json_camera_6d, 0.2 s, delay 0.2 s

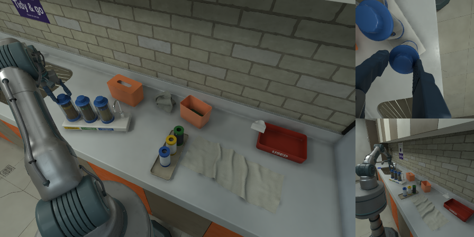R -633 -103 984, 0 65 76, -81 45 -39, 56. Base. Camera 901, 1 -65 -76
{"arm": {"position": [-0.633, -0.103, 0.984], "rotation": [0.590, 0.614, -0.523, -0.807, 0.446, -0.387], "gripper": 0.056}, "base": [0.000, 0.000, 0.000]}

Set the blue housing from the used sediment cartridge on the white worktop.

{"arm": {"position": [-0.639, -0.115, 0.995], "rotation": [-0.011, 0.762, -0.648, -1.000, -0.015, -0.001], "gripper": 0.056}, "base": [0.000, 0.000, 0.000]}
